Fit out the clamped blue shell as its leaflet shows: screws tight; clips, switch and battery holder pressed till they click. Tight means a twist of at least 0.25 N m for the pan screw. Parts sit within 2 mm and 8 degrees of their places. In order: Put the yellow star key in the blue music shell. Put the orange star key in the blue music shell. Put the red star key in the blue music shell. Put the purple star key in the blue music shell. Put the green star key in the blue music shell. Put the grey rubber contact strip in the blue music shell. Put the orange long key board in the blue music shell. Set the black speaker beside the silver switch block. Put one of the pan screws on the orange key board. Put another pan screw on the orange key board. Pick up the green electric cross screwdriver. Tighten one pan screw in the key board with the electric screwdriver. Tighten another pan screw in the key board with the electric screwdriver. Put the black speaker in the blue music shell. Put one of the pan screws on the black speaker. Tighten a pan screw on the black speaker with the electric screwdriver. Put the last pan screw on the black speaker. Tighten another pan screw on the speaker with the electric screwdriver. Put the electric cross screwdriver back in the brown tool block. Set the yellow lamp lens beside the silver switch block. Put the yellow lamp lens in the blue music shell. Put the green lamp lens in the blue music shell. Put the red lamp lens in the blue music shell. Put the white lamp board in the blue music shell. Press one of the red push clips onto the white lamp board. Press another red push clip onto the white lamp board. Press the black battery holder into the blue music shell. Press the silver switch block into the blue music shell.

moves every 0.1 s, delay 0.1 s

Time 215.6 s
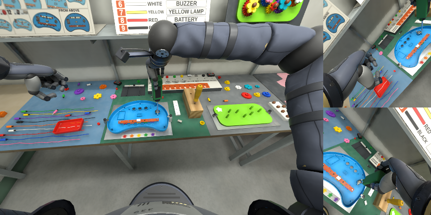C549 R491573344504600501472500596035t515521624i520571625m504571626r488571621l472567609e576526307 L409568321500600500475500403007t517469606i518437608m507457574r490459566l478461559e360551237 E500549

hold
R499500500
R499501500
R499502499
R500503499
R500503500
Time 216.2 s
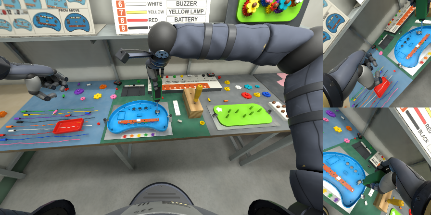C549 R490574344504600501472500596035t515521624i520571625m504571626r488571621l472567609e576527307 L409568321500600500475500403007t517469606i518437608m507457574r490459566l478461559e360551237 E500549

R501502500
hold
hold
R500499500
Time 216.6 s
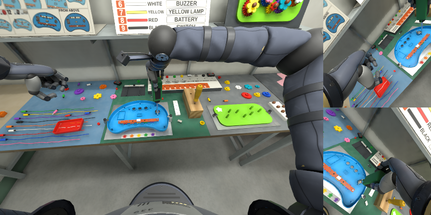C549 R491575344504600501472500596035t515521624i520571625m504571626r488571621l472567609e576527308 L409568321500600500475500403007t517469606i518437608m507457574r490459566l478461559e360551237 E500549

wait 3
R500500499
R500503499
R501506500
R501507500
